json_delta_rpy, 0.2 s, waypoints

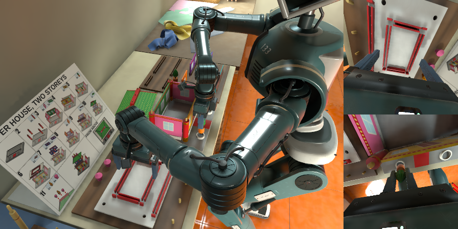R 283 109 80, 0 0 -100, -1 -100 0, 25. L 430 371 72, 0 0 -100, 100 -1 0, 110. Base. Camera 170 835 749, 23 -72 -65, -95 -30 0

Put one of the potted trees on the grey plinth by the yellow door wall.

{"right": {"position": {"x": -0.1, "y": 0.8, "z": -4.2}, "rotation": {"roll": 0.0, "pitch": 0.0, "yaw": -0.1}, "grip": 0.00}, "left": {"position": {"x": -0.1, "y": 0.1, "z": 0.0}}}
